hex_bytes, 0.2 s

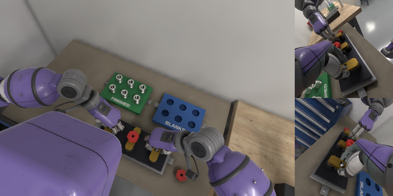R 76 630 145, -1 100 0, -91 0 42, 23, tips 16 27 124, 24 65 126, 7 65 125, -10 43 55. L -96 630 220, 0 100 0, -91 0 42, 23, tips 15 -27 125, 24 -64 126, 6 -65 125, -10 -42 56. Camera 709, 6 87 48, 100 -7 0

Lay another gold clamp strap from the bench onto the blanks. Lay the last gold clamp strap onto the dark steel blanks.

7FD7FF80B800800800E888008008008008008008008008008008008007FD800819800800800E9A800800800800800800800800800800800800
